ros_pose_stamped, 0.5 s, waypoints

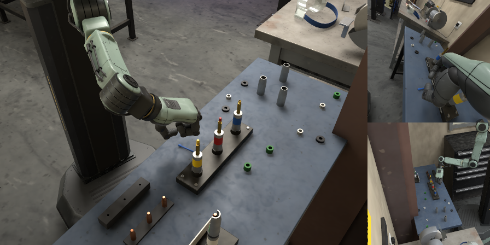R 456 49 58, -1 14 -99, 28 95 13, 6, tips 22 38 128, 24 75 130, 8 52 89, -14 49 79. Base. Camera 1004 -349 767, -57 42 -70, 60 80 0
pose: {position: {x: 0.4556, y: 0.0487, z: 0.0584}, orientation: {x: -0.139, y: -0.988, z: -0.067, w: 0.016}}
gripper: {position: 0.0059}
thumb: {thumb_x: 0.0222, thumb_y: 0.0385, thumb_z: 0.1284}
index: {index_x: 0.0237, index_y: 0.0746, index_z: 0.1302}
middle: {middle_x: 0.0084, middle_y: 0.0523, middle_z: 0.0892}
ring: {ring_x: -0.0136, ring_y: 0.0485, ring_z: 0.0794}
base: {forward: 0.0000, left: 0.0000, turn_left: 0.000}

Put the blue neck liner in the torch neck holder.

pose: {position: {x: 0.4531, y: 0.0467, z: 0.0497}, orientation: {x: -0.412, y: -0.903, z: -0.119, w: 0.026}}
gripper: {position: 0.0064}
thumb: {thumb_x: 0.0223, thumb_y: 0.0377, thumb_z: 0.1284}
index: {index_x: 0.0233, index_y: 0.0744, index_z: 0.1301}
middle: {middle_x: 0.0083, middle_y: 0.0524, middle_z: 0.0894}
ring: {ring_x: -0.0136, ring_y: 0.0485, ring_z: 0.0795}
